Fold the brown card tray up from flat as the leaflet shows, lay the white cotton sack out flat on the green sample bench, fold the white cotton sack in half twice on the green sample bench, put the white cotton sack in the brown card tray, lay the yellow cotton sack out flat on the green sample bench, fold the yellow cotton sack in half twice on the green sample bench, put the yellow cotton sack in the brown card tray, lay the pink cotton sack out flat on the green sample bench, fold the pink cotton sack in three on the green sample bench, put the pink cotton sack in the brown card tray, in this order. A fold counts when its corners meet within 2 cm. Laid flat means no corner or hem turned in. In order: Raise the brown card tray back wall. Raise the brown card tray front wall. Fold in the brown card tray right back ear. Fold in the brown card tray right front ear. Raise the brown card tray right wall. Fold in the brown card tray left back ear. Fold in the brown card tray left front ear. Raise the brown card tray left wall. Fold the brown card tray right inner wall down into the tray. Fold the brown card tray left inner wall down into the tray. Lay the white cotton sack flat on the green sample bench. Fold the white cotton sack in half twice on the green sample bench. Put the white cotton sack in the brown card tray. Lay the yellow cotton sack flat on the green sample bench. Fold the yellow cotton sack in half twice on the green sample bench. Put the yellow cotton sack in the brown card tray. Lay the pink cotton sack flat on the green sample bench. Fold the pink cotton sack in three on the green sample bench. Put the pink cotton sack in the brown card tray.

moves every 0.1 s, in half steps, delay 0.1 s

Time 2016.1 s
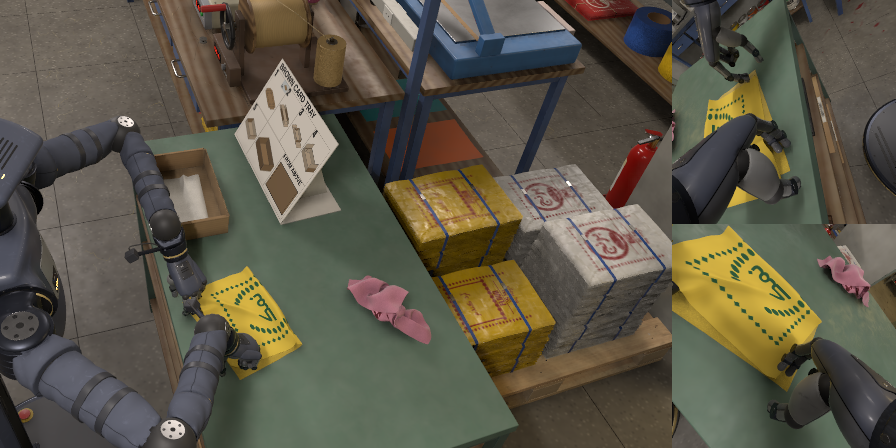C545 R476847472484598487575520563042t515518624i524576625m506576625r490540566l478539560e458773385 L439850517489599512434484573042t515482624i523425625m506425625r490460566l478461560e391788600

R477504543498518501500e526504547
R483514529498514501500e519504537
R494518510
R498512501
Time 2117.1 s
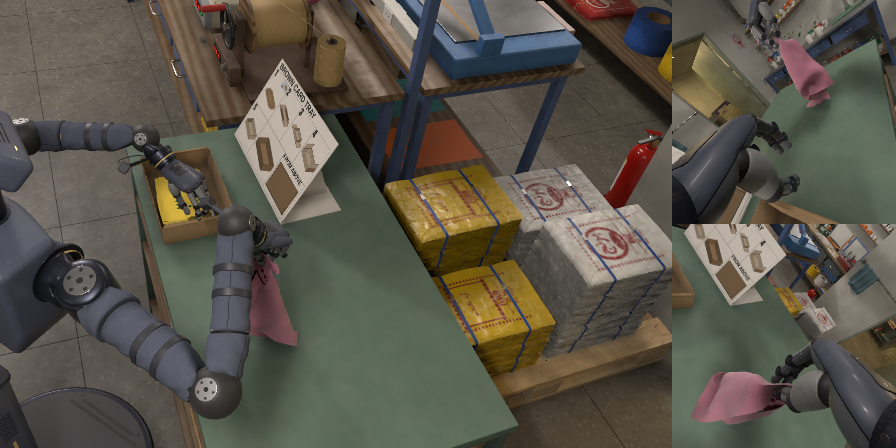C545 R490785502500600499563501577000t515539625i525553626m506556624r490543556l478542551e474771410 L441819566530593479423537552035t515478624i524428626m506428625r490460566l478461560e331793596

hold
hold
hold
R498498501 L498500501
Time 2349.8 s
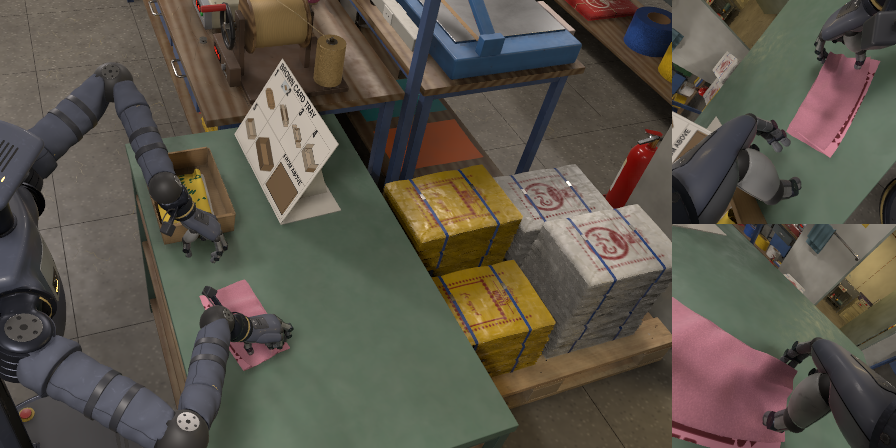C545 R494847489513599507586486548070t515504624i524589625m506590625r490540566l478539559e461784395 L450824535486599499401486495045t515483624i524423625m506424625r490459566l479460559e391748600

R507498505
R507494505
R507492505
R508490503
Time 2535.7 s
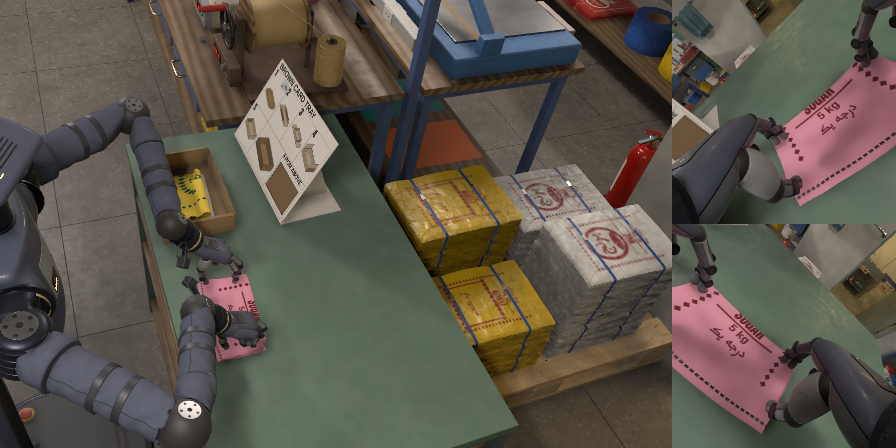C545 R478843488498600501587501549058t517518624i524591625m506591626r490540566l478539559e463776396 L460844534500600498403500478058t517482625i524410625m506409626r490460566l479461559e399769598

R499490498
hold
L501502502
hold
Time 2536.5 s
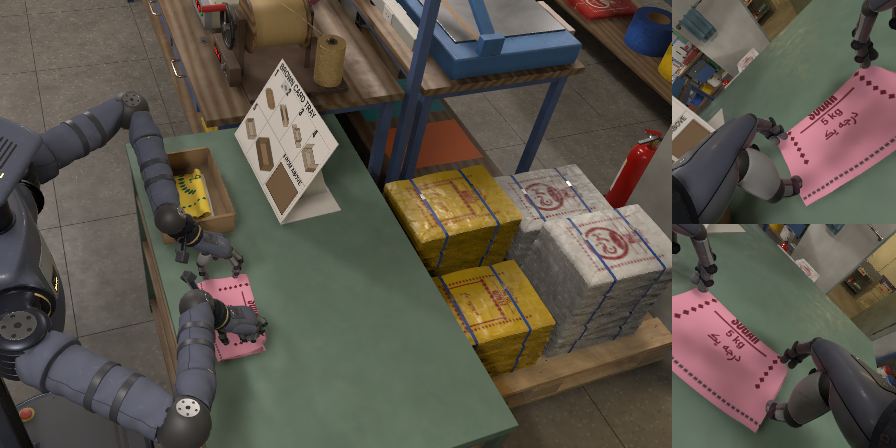C545 R477840487499600501587501549058t517518624i524591625m506591626r490540566l478539559e463774395 L460840534500600499403500478058t517482625i524410625m506409626r490460566l479461559e399766598

R509498495503492496500t498490500i500496500m500495500 L503498510500508496500t498510500i500504500m501505499
R517496489507480492500t498481500i500504500m500504500 L506494520500520491500t498519500i500496500m501496499
R528492484512470487500t498481500i500507500m500507500 L507492532501530484500t498519500i500492500m501493500
R537490479514462484500 L511490539501538479500i500492500m500492500
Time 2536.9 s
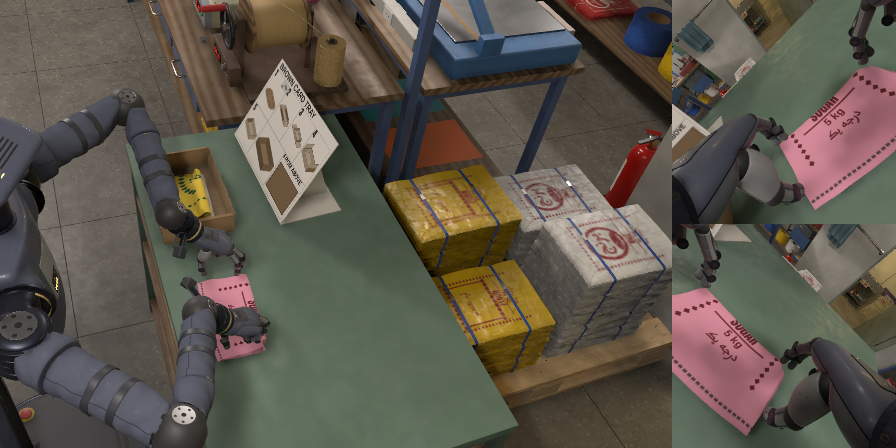C545 R480839486502600504582496557072t515505625i524592625m506592626r490540566l478539559e461774392 L461839537505600498401505487071t516495625i524409626m506409625r490460566l479461559e396766600

R540490477516458483500 L511490544500542478500
R540490477516458483500 L515490546500542478500
R538494478515458486500 L514494545498542479500t500501500
R535500480516458487500e486466478 L513500538496542479500e455490516
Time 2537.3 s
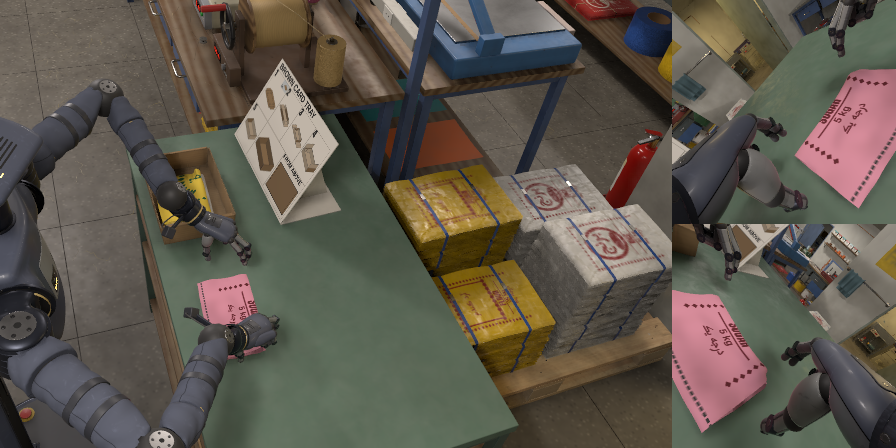C545 R488837482511598516562481576085t515497625i524597625m506597626r490540566l478539559e454773380 L464837545518598496403519514085t515503625i524403625m506403625r490460566l479461559e382766609

R525504487513468491500e496464497 L509502527496530484500
R517502494509482495500 L505504515495518491500
R504506500507486501500 L504506507495514496500
R504506500504486500500 L504504507496514497500
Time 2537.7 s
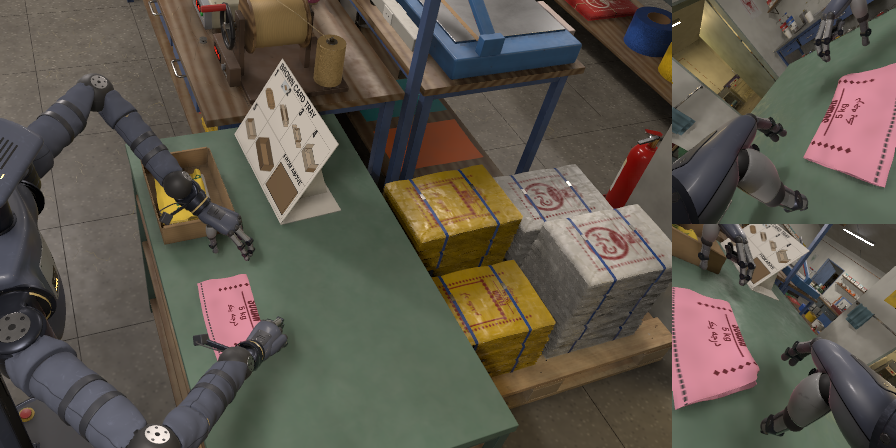C545 R494838480512595528540469586085t515497625i524597625m506597626r490540566l478539559e453766378 L467838551528595487412530537086t515503625i524403625m506403625r490460566l479461559e375765611

R513500495505490497500e515442535 L505504509496512497500
R517500494507490496500e509468522 L503506510497512495500
R512508494506482499500e510488520 L503508510496516493500
R515514490510470497500e514500524 L508512516493528490500
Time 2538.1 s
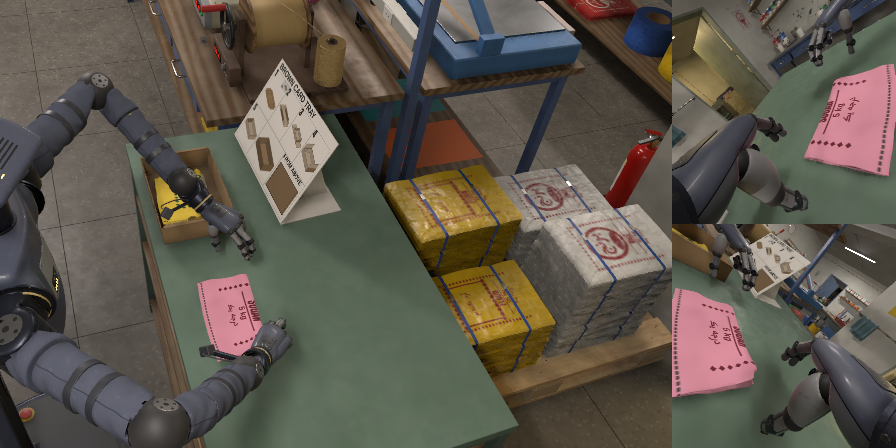C545 R496838479511593534531464588085t515497625i524597625m506597626r490540566l478539559e456756384 L467839553529594482417534545086t515503625i524403625m506403625r490460566l479461559e375763611

R523520488514460497500e517518525 L513516525491540487500
R528522488517456498500e521540528 L515518529490544485500
R526520489517458498500e521552528 L514518527489542488500e534528487
R519514493513466498500e516550523 L508516521491534491500e522538491
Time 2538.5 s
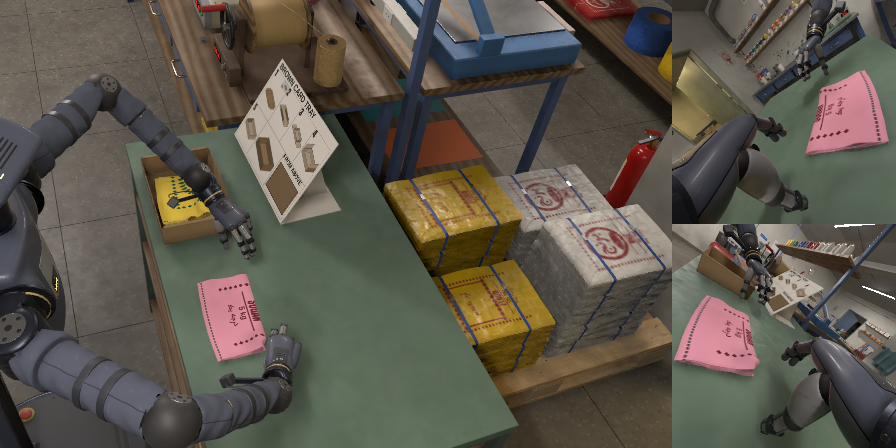C545 R501842477501589545504455589085t515497625i524597625m506597626r490540566l478539559e459760389 L470842558531589467437545563086t515503625i524403625m506403625r490460566l479461559e381762609

R511508495508476498500e510540515 L502510513494524492500e513532495
R504502498e505520509 L500502504e507516496
R501500497502498499500e503506501 Le503504501
L500498500500500500500
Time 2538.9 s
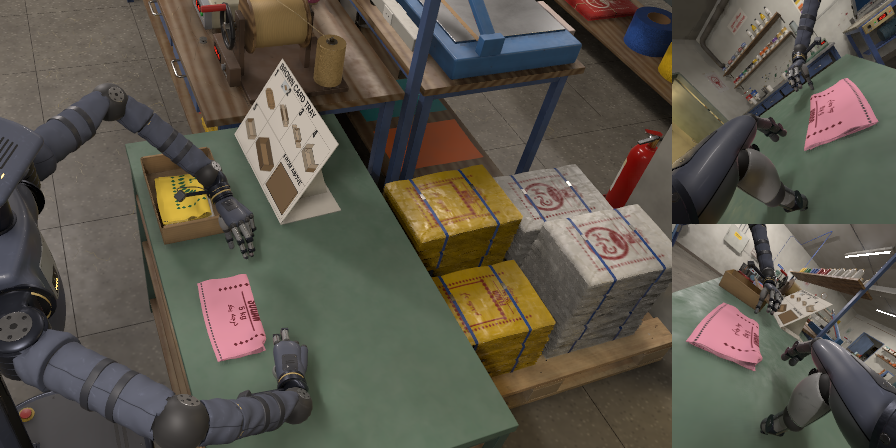C545 R503844476495587550491450586085t515497625i524597625m506597626r490540566l478539559e462768393 L471844560530586459449550570086t515503625i524403625m506403625r490460566l479461559e384768607

L500500500
hold
hold
R496494506496508502500t500501500i500498500m500499500 L501494493503492505500t500499500i500501500m500502500e489496505
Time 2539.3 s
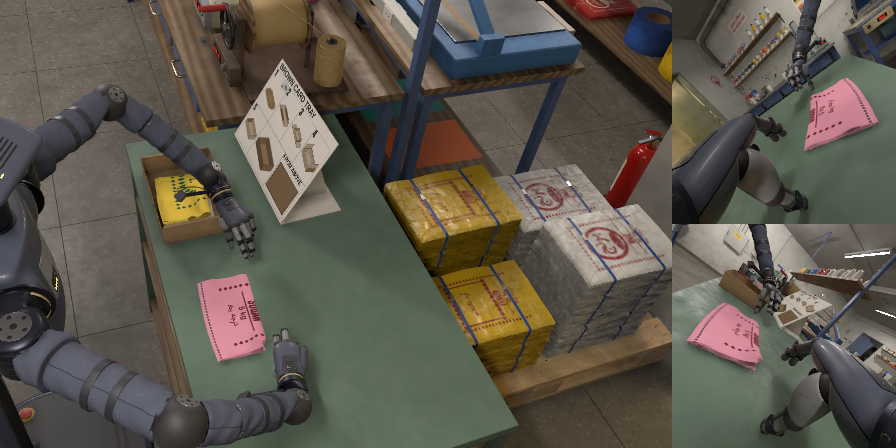C545 R503844476495587550491450586085t515497625i524597625m506597626r490540566l478539559e462768393 L471844560530586459449550570086t515503625i524403625m506403625r490460566l479461559e384769607

R490490512490520503500t500509500i500490500m500490500e487486475 L501488484505482509500t500491500i500510500m500510500
R485482519485530505500t500511500i500488500m500489500e485480470 L500482478509470513500t500489500i500512500m500512500
R481476525480538506500t500510500i500488500m500489500 L500478473511460517500t500490500i500511500m500512500
R481474528479542506500t500510500i500490500m500488500 L502474470512458519500t500490500i500511500m500511500
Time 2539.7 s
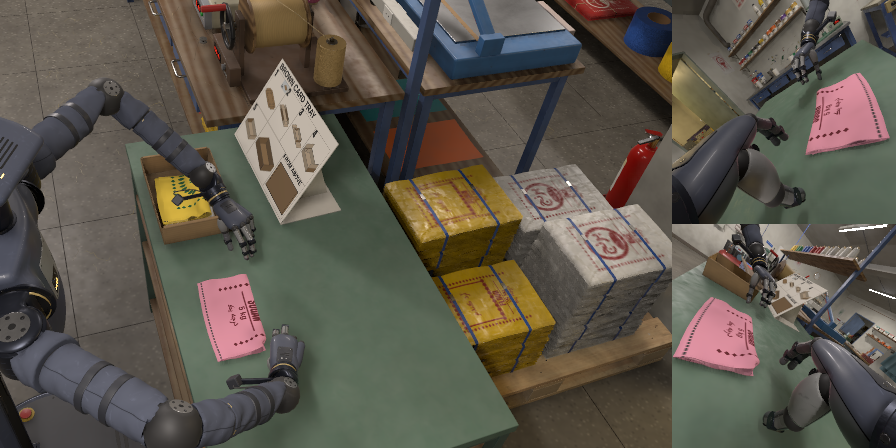C545 R501841479500591543507458590066t515506625i524586625m506587626r490540566l478539559e460765389 L471841557529591469434542562066t515494625i524413626m506413625r490460566l479461559e382765608

R480478526479542506500t500509500i500495500m500495500 L502478470513458520500t500490500i500505500m500505500
R481478528479542506500t500502500i500496500m500495500 L503478471513458520500t500498500i500505500m500505500
R482482527479542506500t500502500 L503482471510458520500t500498500
R483492529480542510500t501502500i500498500m500497500 L507492470507458519500t500498500r500500499
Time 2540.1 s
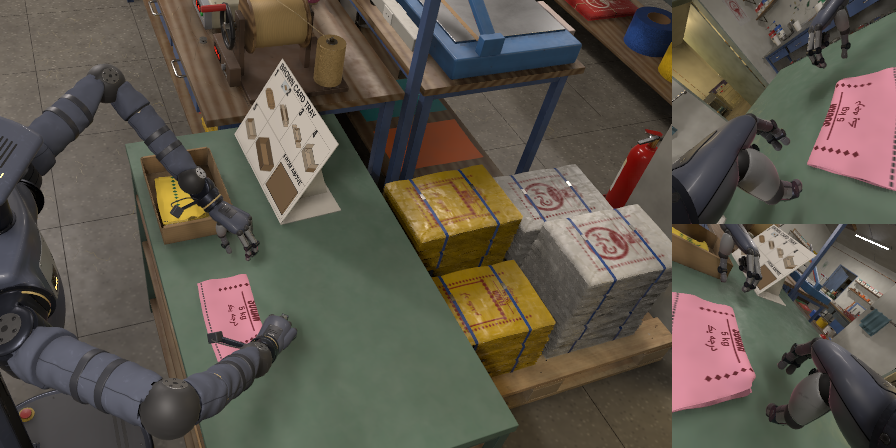C545 R497837485506596526538473589050t515513625i524578625m506579626r490540566l478539559e459752391 L472837551522596485412526540050t515486625i524421626m506422625r490460566l479461559e385753606

R485502532482544514500t501517497i499492499m500491498r500500498l501500499 L511504469506458520500t501482497i499508499m500508498r500500498l500500499e545490470
R488512533485544514500t500504499i500498499m500498499r499500500l501500500e515480564 L518512469501458520500t500496499i500502499m500502499r500500499l500500501e545516475
R489516535487542514500t500498500i500502500m500502500e517504554 L517518467499458521500t500502500i500499500m500498500r500500501e548530475
R489520535488542515500r500500501e519516551 L517520467499460521500r500500501
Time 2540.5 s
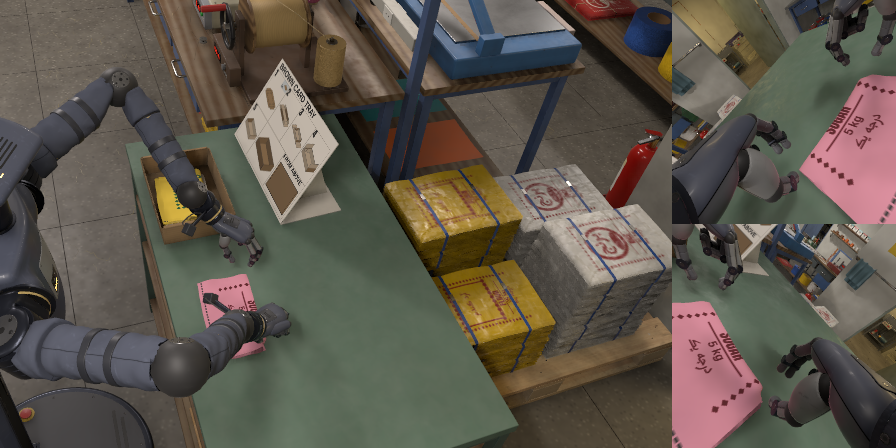C545 R494838491502599513567489573036t515522623i523574625m506574625r490540565l479539559e462742404 L474838544511599492401511510036t515477623i523426625m506426624r490460565l479461559e394751600

R489520531488540515500e518528545 L516520469500462518500
R491524522490528512500e515536530 L513524478499472512500
R494528514494516505500e514544513 L507528487501484506500t500501500
R496532506e511550499 L503530496
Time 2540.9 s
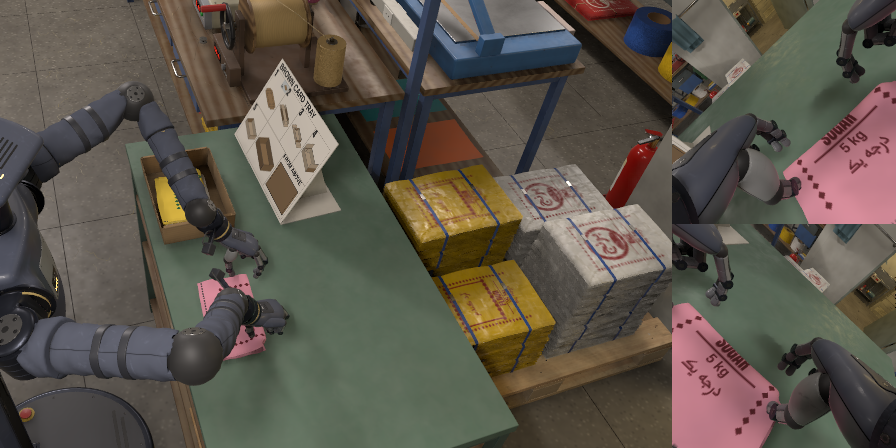C545 R491843496495600505584502555046t515517624i524577625m506577625r490540566l479539559e466748413 L476843539501600493401500486045t515483624i523423625m506423625r490460566l479461560e404754592

R498532501500502500500e507550487 L502532499500498500500
R500526500e504540491 L499528498
R502518499e502526490 L499518498
R502510499e501518493 L498510501
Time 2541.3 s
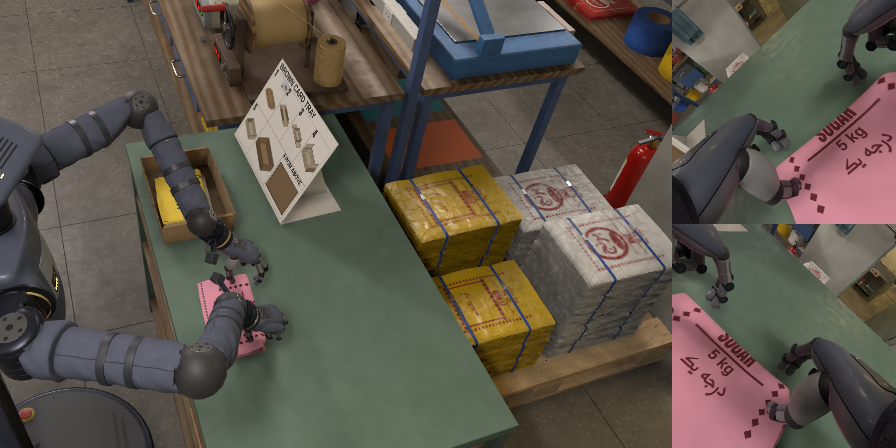C545 R491849497494600505585502553046t515517624i524577625m506577625r490540566l479539559e467758413 L477849538500600493401499484046t515484624i523423625m506423625r490460566l479461560e407759590

Re500504496
hold
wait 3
R498502501
R498504501 L500502500
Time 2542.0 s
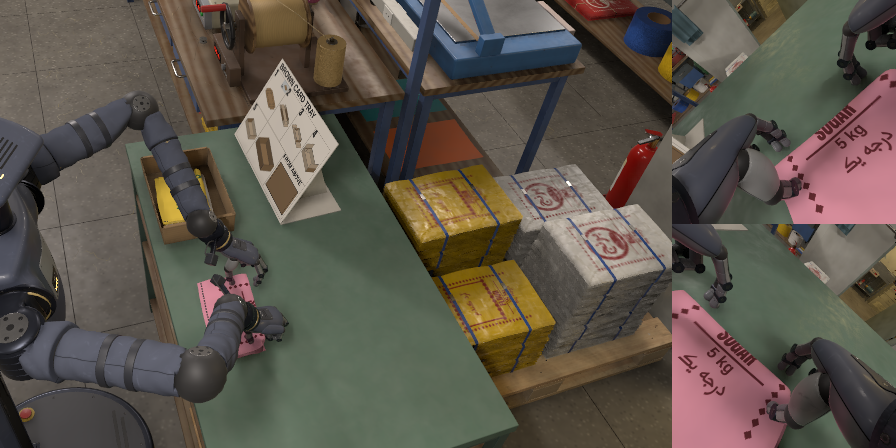C545 R491850497495600505585502553046t515517624i524577625m506577625r490540566l479539559e468760412 L476850538500600493401499484046t515484624i523423625m506423625r490460566l479461560e407760591

R500508500 L500504500
R500508500
R498510501 L500504500
hold
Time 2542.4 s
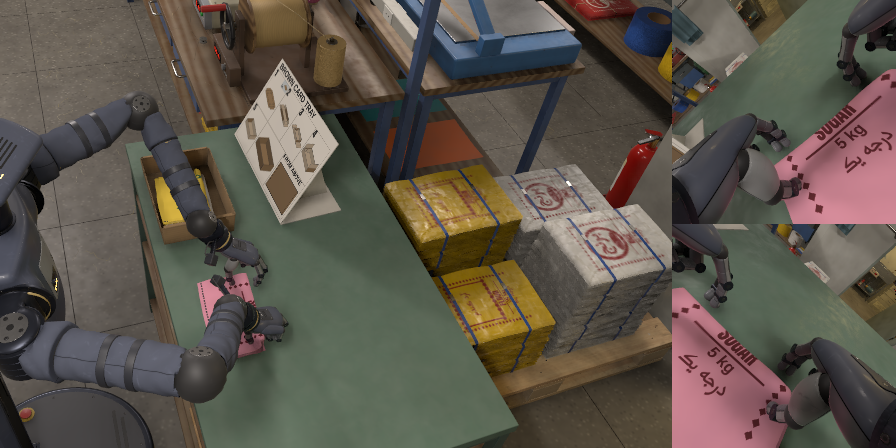C545 R491851497495600505585502553046t515516624i524577625m506577625r490540566l479539559e468760412 L476850538500600493401499484046t515484624i523423625m506423625r490460566l479461560e407760591

L502504499
hold
L500504500
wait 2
R499508498 L501504502499500503500
Rt501500501 L503506501500500504500t501501500
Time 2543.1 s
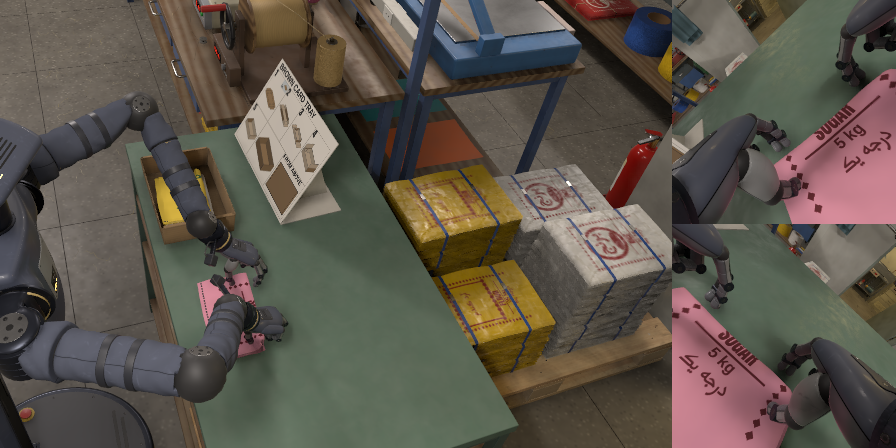C545 R491851497495600505585502553046t514516624i524577625m506577625r490540566l479539559e468760412 L476850538500600493401499484045t515483624i523423625m506423625r490460566l479461560e407760590

hold
hold
L500504500498500501500t501501501
Rt502499500
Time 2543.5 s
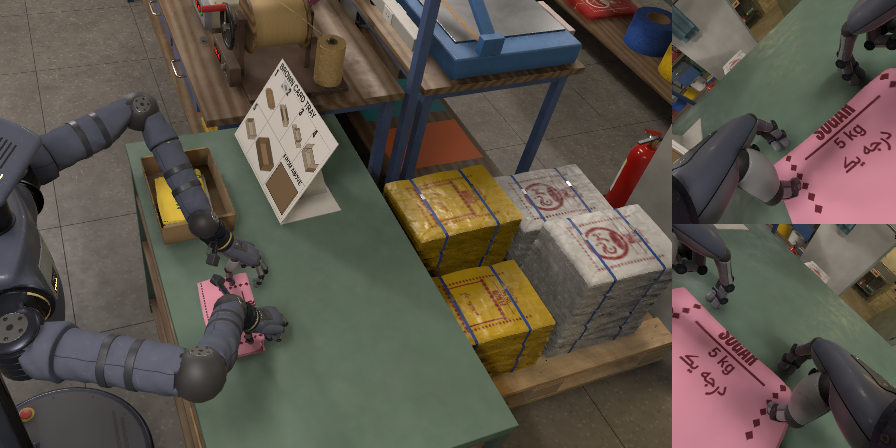C545 R491851497494600505585502553046t514517625i524577625m506577625r490540566l479539559e468760412 L476851538498600493401497484046t515484624i523423625m506423625r490460566l479461560e408760590

L501504502500500500500
hold
hold
Rt501505500i500495500m500495500 L498504501t500495500i500505500m500504501
R495508496t500505500 L494504501m500504500
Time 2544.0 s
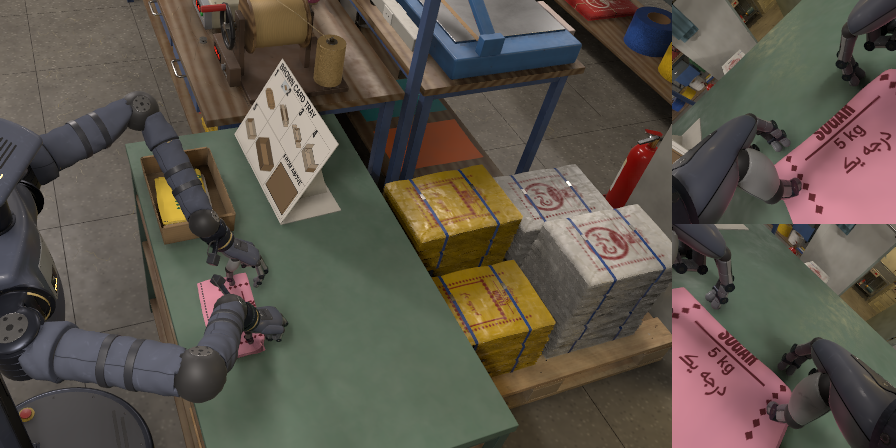C545 R491851497494600505585502553046t515516624i524577625m506577625r490540566l479539559e468760412 L477850538498600493401497485046t515484625i523423625m506423625r490460566l479461560e407760590

R493508495i500495500m500495500 L491504500t500494500i500505500m500505500
R493508495t500504500i500496500m500495500 L493504499t500494500i500505500m500505500
R493508495t500504500i500496500m500495500 L494504501t500495500i500505500m500505500
R495508494t501503500i500496500m500495500 L494506501t500495500i500505500m500505500
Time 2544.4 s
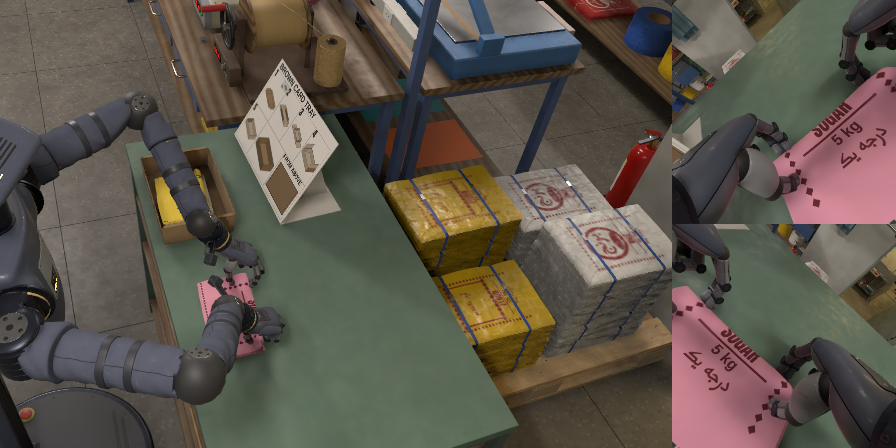C545 R490851496494600505585502553033t514522624i524571625m506570625r490540566l479539559e467760411 L475850538498600493401497485032t515477625i523431625m506429625r490460566l479461560e407760590

R493508495t501503500i500496500m500495500 L493506499t500494500i500505500m500505500
R493508495t500503500i500496500m500495500 L493506499t500494500i500505500m500505500
R493508495t500502501i500495500m500495500 L493506499t500494500i500505500m500505500
R493508495t500501501i500495500m500495500 L493508499t500494500i500505500m500505500
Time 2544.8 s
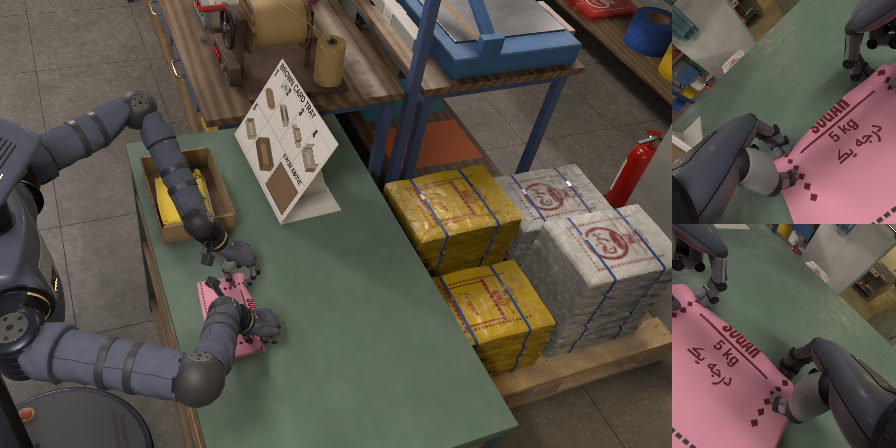C545 R488851495495600505585502553021t515529624i524566625m506564625r490540566l479539559e467761410 L473850537498600493401497484020t515471625i523437626m506435625r490460566l479461560e406760591

R493506495t500501501i500495500m500495500 L491508500t500494500i500506500m500505500
R493508495t500502501i500495500m500495500 L491508500t501494500i500506500m500505500
R495508496t500502501i500495500m500495500 L494508501t500493499i500506499m500506499
R495508496t500503501i500494500m500494500 L494508501t500492499i500507499m500507499
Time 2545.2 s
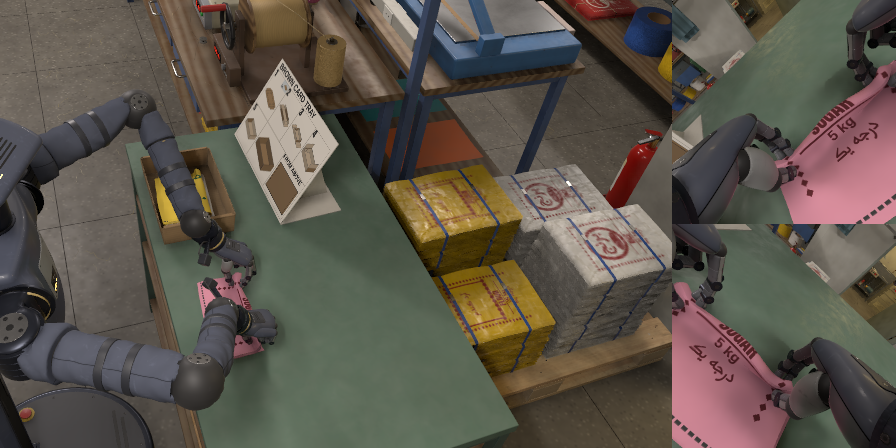C545 R487850495495600505585502553012t515533624i524561626m506559626r490540566l479539559e467761409 L472850537498600493401497485011t515466625i524442626m506439626r490460566l479461560e406760592

Rt500504500i500493499m500493499 Lt500497499i500507499m500502499
Rt500506500i500492499m500492499 L496508502
Rt500502499i499492499m500497498 Lt500493498i499503499m500504498
Rt500506499i499496499m500495498 Lt500488497i498504498m499507498r500500498l500500498
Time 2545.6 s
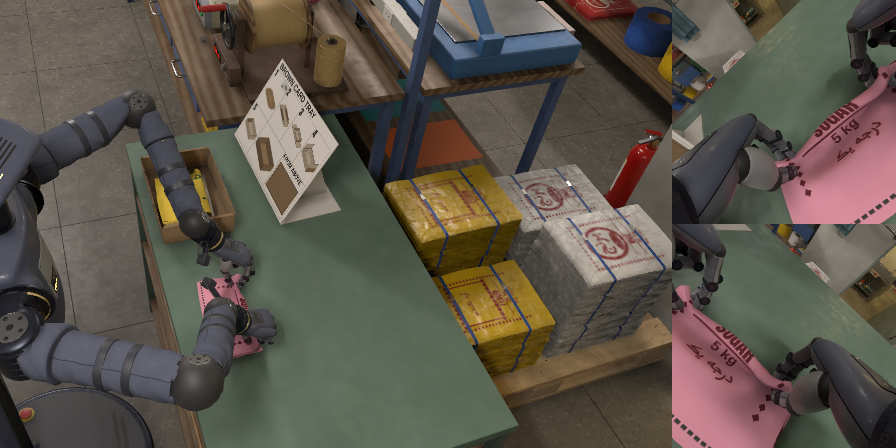C545 R487850495495600505585502553009t515533626i525557627m507556627r490540566l479539559e467761409 L471850537498600492401497484009t516467625i525446626m507440626r490460566l479461560e405760592

R498510496t500512497i498493498m499492497r500500499l500500499 Lt501483495i498506497m499508497r500500497
Rt501516495i498491496m499491496r500500497l500500497 Lr500500497l501500497
Rt501516495m499491496 Lr500500497
Rr500500497 Lr500500497l501500497
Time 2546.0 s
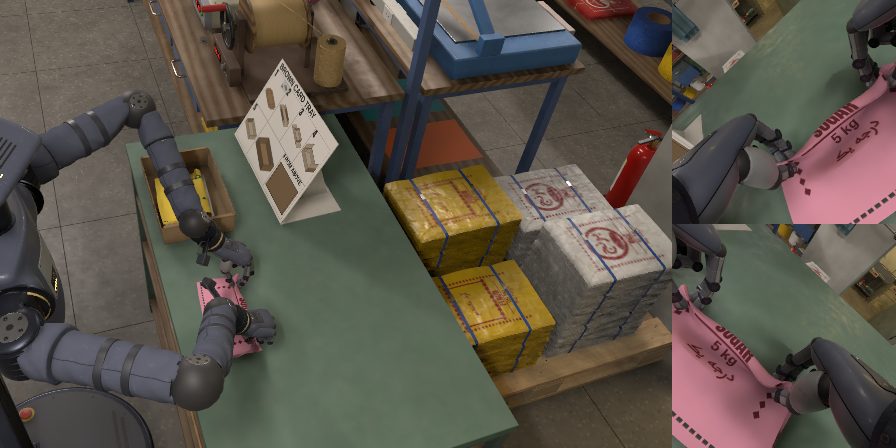C545 R486850495495600505585502553003t515536625i525555626m506553626r490540564l479539557e467761409 L471850537498600492401497485004t517463625i524445626m506443625r490460563l479461557e405760592

Rr500500497l501501498 Lr500500497
Rr500500497l501501498 Lr500500497l500500498
Rr500500497l501501498 Lr500499497l500500498
Rr500500497l500500498 Ll500500498
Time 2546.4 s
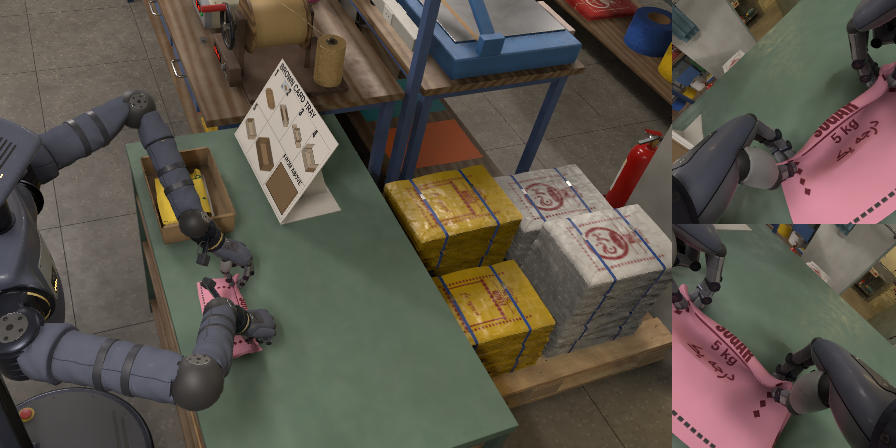C545 R486850494495600505585502553003t515536625i525555626m506553626r490540561l479540555e467761409 L471850537498600492401497485004t517463625i524445626m506443625r490460560l479460554e405760592

Rt501518494i497490497m499491496l500500498 Lt500482493i498509497m500508496l500499498
R503508496t502524490i496487495m499488494r500501498l500500498 L499506503t501476490i497512495m499511494r500499499
R501502497t502525490l500501498 L499500503t501476490m499511495r499499499l500499499
R500492496r499501499 L498490501t501476490l500499499
R500478496r499501499 L498478501r500499499
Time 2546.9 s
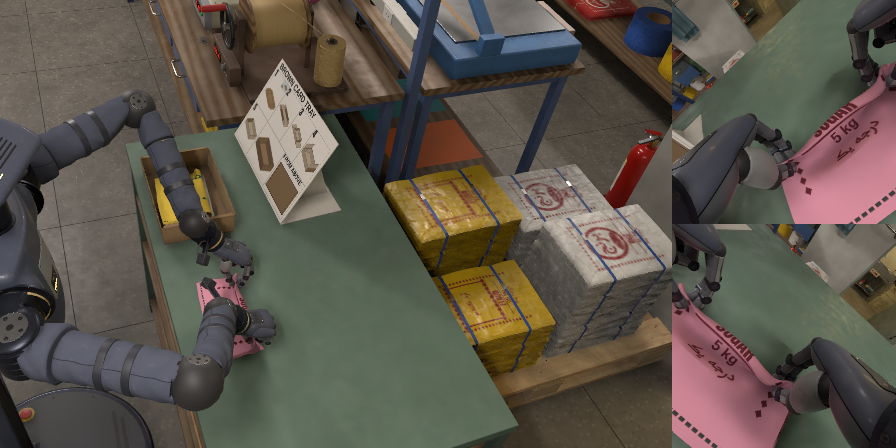C545 R486850494495600505585502553001t516537624i525554626m507552625r491540558l479541552e467761409 L471850537498600492401497485003t517462625i524445626m506444625r490459558l479460552e405760592

R499466498 L498466501l500499499
R499468498r500501499 L496468502r500499499
R499482498i497488495r500501499 L498482501r499499499
hold
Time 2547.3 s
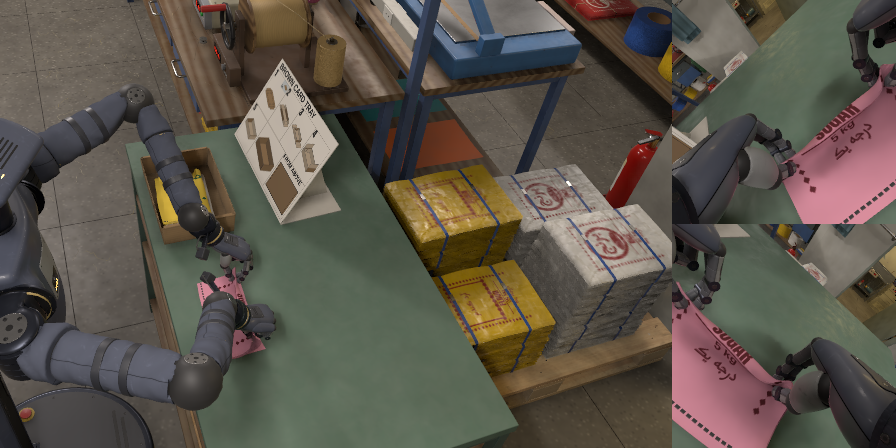C545 R486844494495600505585502553000t516538624i524553626m508551625r490542557l478541551e466757407 L471844537498600492401497485002t517462625i524444626m506446624r490458556l478458551e404756593

Rr500501499
hold
hold
hold
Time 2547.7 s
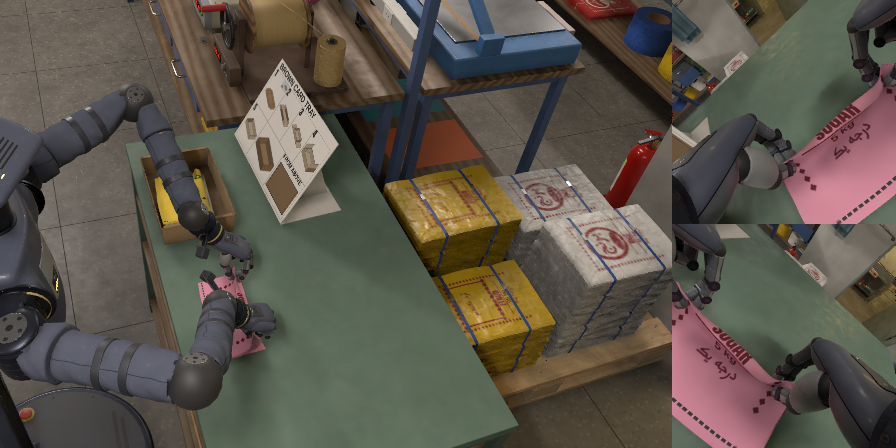C545 R486844494494600505585502553000t516538624i525553625m508551625r490543556l478541551e466757407 L471844537498600492401497484002t517462625i524444626m506446624r489457556l478458551e404756593

R495490496 L496490500
R490480494 L490480498e494480501
R485468492e493474490 L485466497
R480460492 L478460493
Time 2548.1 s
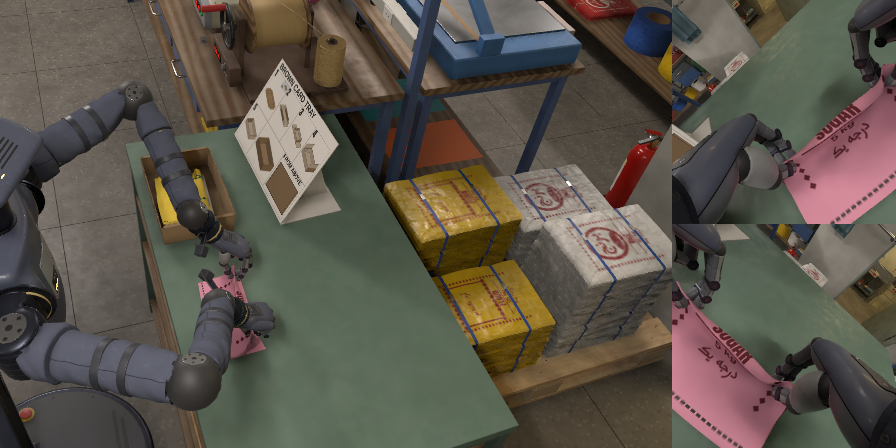C545 R485842494495600505585502553000t516538624i525553625m508551625r490543556l478541551e466756406 L470841537498600492401497484002t517462625i524444626m506446624r489457556l478458551e403754593

R483462493 L481464494
R488472495 L487474497
L493486499
R499496498
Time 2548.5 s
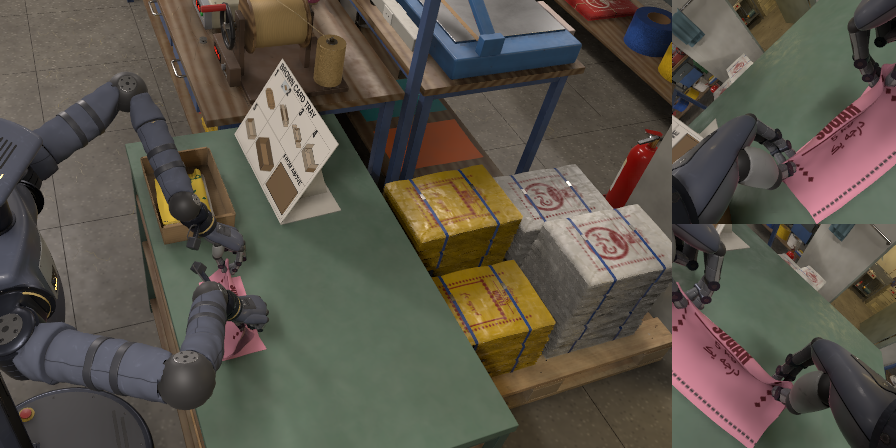C545 R481834492495600505585502553000t516538624i525553625m508551625r490543556l478541551e464751403 L466834535498600492401497484002t517462624i524444626m506446624r489457556l478458551e400749594

hold
hold
hold
hold
hold
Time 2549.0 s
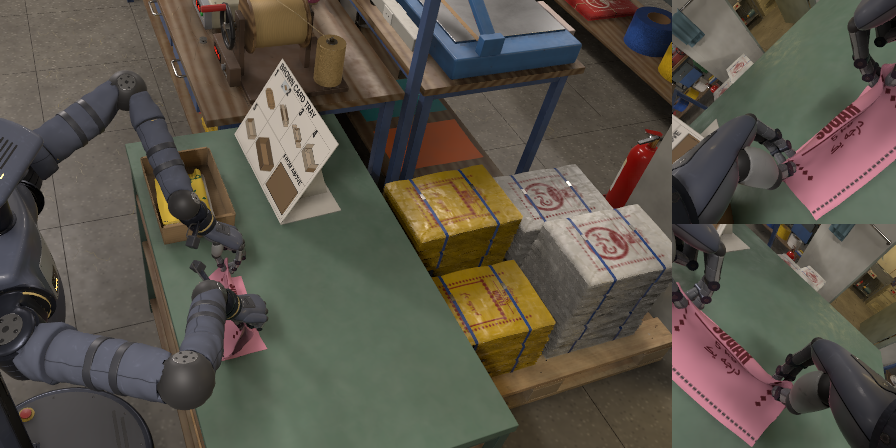C545 R481834492495600505585502553000t516538624i525553625m508551625r490543556l478541551e464750403 L466834535498600492401497485002t517462624i524444626m506446624r489457556l478458551e400749594

hold
hold
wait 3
R504508500 L504508503501500502500
R510516502499500503500 L509514504499500503500
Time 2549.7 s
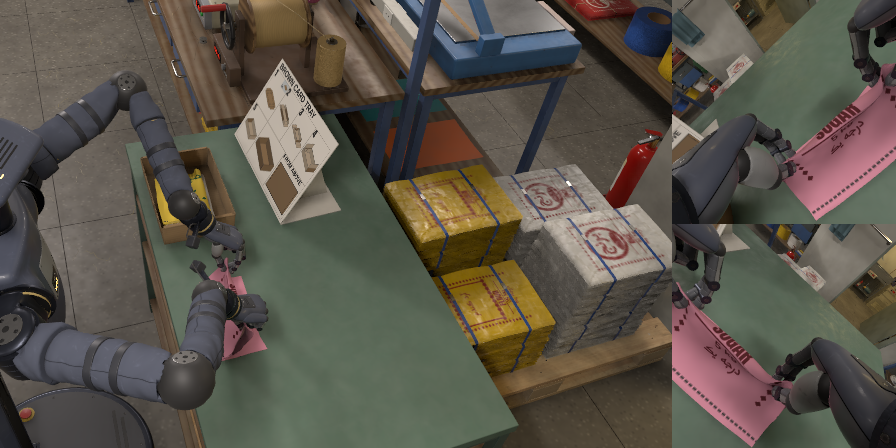C545 R481834492495600505585502553000t516538624i525553625m508551625r490543556l478541551e464750403 L466834535498600493401497485002t517462624i524444626m506446624r489457556l478458551e400749594

R515524503496500506500 L514524506498500505500
R519528506496500506500 L517530507498500505500
R520532508496500506500 L518532509498500505500
R520532508 L519532511e515514490
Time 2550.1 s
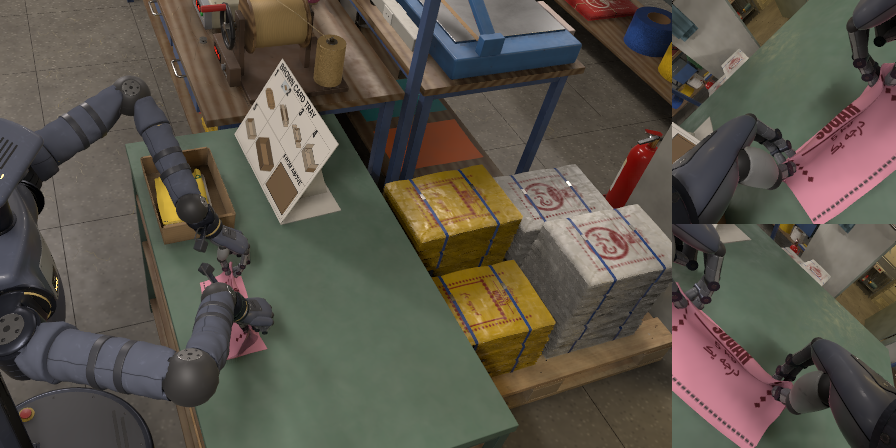C545 R484839493491600503585506553000t516538624i525553625m508551625r490543556l478541551e465752406 L469839536494599491401493485002t517462624i524444626m506446624r489457556l478458551e402751593

R522528507 L521530510
R523526506e506534504 L523526511
R524524508501500497500 L522524511501500497500
R522520507 L518520509
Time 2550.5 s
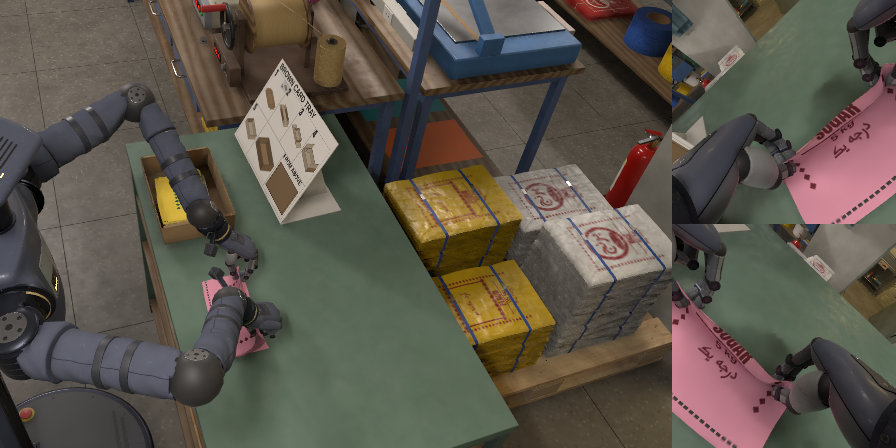C545 R489845495489599503585508553000t516538624i525553625m508551625r490543556l478541551e467757409 L474845538494599491401492485002t517462624i524444626m506446624r489457556l478458551e405755591

R516512505503500496500 L513512507503498496500
R510508502 L509506504
R504504498501500497500 L504502503501500497500
hold
